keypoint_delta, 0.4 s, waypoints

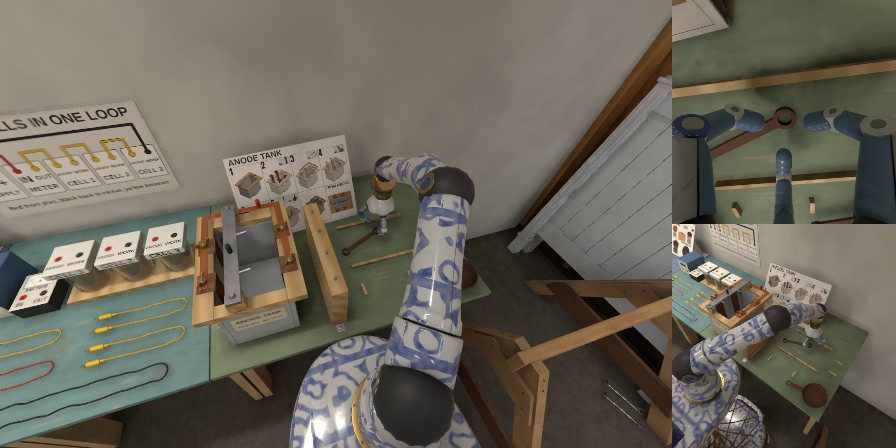R 149 741 663, 0 100 1, 94 1 -35, 43, tips 0 -30 133, 25 15 133, -26 15 132. Base. Camera 774, 0 74 67, 100 0 0

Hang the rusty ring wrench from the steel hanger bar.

R502535498495501499504500496t500500500i500500500m500500500 B500500500
